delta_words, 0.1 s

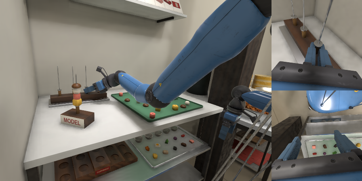R 497 372 637, -4 100 6, -78 0 -62, 94. L -273 227 787, -89 43 15, 17 0 99, 13. Camera 1129, 2 26 97, 100 -6 0

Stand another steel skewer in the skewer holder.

R right 0 L right 0 open 15
